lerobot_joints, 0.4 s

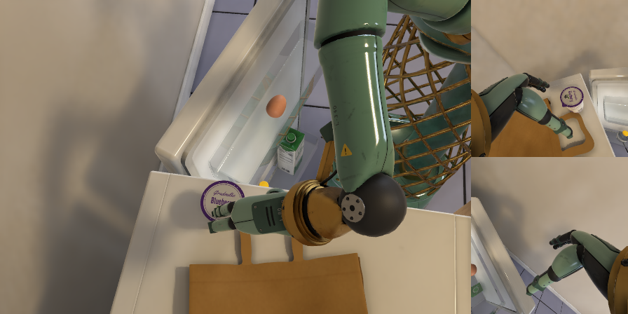R joints 153 11 68 103 113 70 -97, 359 6 1092, 0 0 -100, 100 0 0, 81, tips 13 -10 103, 18 89 104, 3 89 105. L joints 130 21 -84 94 -88 85 94, 311 466 1000, 14 -30 -95, -92 -39 -1, 81, tips 13 10 103, 18 -89 104, 3 -89 105. Torso joints 655. Camera 254 611 1518, 17 -38 -91, -98 -18 -10
{"right_j1.pos": 152.9, "right_j2.pos": 10.5, "right_j3.pos": 68.2, "right_j4.pos": 102.5, "right_j5.pos": 112.6, "right_j6.pos": 69.6, "right_j7.pos": -97.0, "right_grip.pos": 100, "right_thumb_x.pos": 12.6, "right_thumb_y.pos": -10.2, "right_thumb_z.pos": 103.3, "right_index_x.pos": 17.8, "right_index_y.pos": 89.0, "right_index_z.pos": 104.3, "right_middle_x.pos": 3.4, "right_middle_y.pos": 89.5, "right_middle_z.pos": 105.3, "left_j1.pos": 130.4, "left_j2.pos": 20.8, "left_j3.pos": -84.3, "left_j4.pos": 94.4, "left_j5.pos": -88.4, "left_j6.pos": 84.9, "left_j7.pos": 93.8, "left_grip.pos": 100, "left_thumb_x.pos": 12.7, "left_thumb_y.pos": 10.3, "left_thumb_z.pos": 103.3, "left_index_x.pos": 17.8, "left_index_y.pos": -89.0, "left_index_z.pos": 104.3, "left_middle_x.pos": 3.4, "left_middle_y.pos": -89.5, "left_middle_z.pos": 105.3, "t1.pos": 655.0}

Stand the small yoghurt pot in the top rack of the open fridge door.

{"right_j1.pos": 153.0, "right_j2.pos": 10.6, "right_j3.pos": 68.3, "right_j4.pos": 102.6, "right_j5.pos": 112.7, "right_j6.pos": 69.6, "right_j7.pos": -97.0, "right_grip.pos": 100, "right_thumb_x.pos": 12.6, "right_thumb_y.pos": -10.2, "right_thumb_z.pos": 103.3, "right_index_x.pos": 17.8, "right_index_y.pos": 89.0, "right_index_z.pos": 104.3, "right_middle_x.pos": 3.4, "right_middle_y.pos": 89.4, "right_middle_z.pos": 105.3, "left_j1.pos": 124.3, "left_j2.pos": 20.4, "left_j3.pos": -73.6, "left_j4.pos": 94.5, "left_j5.pos": -79.7, "left_j6.pos": 76.9, "left_j7.pos": 101.4, "left_grip.pos": 100, "left_thumb_x.pos": 12.7, "left_thumb_y.pos": 10.2, "left_thumb_z.pos": 103.3, "left_index_x.pos": 17.8, "left_index_y.pos": -89.0, "left_index_z.pos": 104.3, "left_middle_x.pos": 3.4, "left_middle_y.pos": -89.4, "left_middle_z.pos": 105.3, "t1.pos": 655.0}
